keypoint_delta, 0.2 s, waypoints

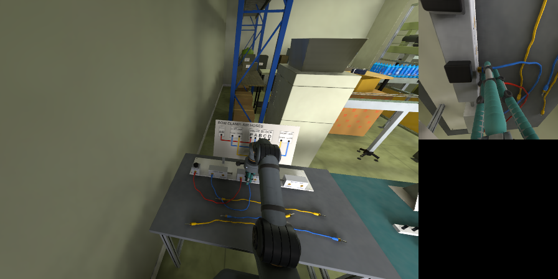R 272 806 627, 0 100 0, 55 0 -83, 18. Base. Camera 856, 0 58 81, 100 0 0

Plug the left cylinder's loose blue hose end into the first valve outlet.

R500499498503500497497500507
